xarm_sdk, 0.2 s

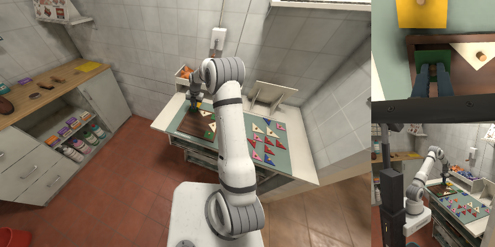R 663 148 63, 0 0 -100, -26 -97 0, 10. Base. Camera 1 156 662, 64 5 -76, 8 -100 0
arm.set_servo_cartesian([663.3, 147.5, 62.9, -179.9, -0.1, -15.0])
arm.set_gripper_position(80)
base.move(0.0, 0.0, 0.0)

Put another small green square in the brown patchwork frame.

arm.set_servo_cartesian([662.5, 147.5, 57.6, -179.9, -0.1, -15.0])
arm.set_gripper_position(3)
